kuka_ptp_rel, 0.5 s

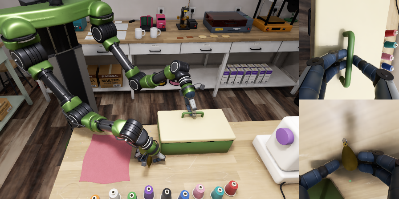R joints -9 42 71 17 -76 161, 741 -80 1, -3 6 -100, -86 -51 0, 31, tips 0 -25 129, 12 23 131, -12 23 131. L joints 4 40 92 35 -73 138, 786 191 154, 48 -12 -87, 64 -63 44, 2, tips 0 11 145, 12 -10 147, -12 -7 146. Torso joints 516. Camera 1045 -420 775, -51 57 -65, 74 67 0

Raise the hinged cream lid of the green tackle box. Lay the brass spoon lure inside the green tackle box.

R: GRIP(15.3)
R: SET_thumb({thumb_x 0.0, thumb_y 5.0, thumb_z 0.7})
R: SET_index({index_x 0.0, index_y -7.0, index_z 0.0})
R: SET_middle({middle_x 0.0, middle_y -7.0, middle_z 0.0})
L: GRIP(0.0)
